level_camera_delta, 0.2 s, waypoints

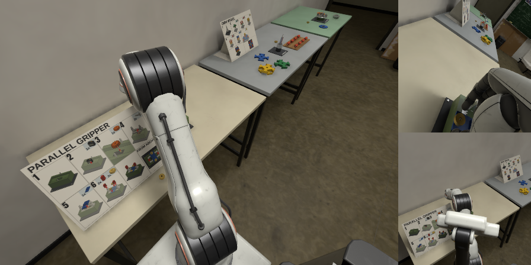R -168 656 728, 0 100 3, 74 -2 68, 25, tips 21 34 177, 21 99 178, 9 62 105, -14 57 93, -30 55 85. Base. Camera 756, 0 74 67, 100 0 0

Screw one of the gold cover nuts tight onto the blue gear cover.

R500500500499501500499t500500500i500499500m500500500r500500500l500500500 B500500500
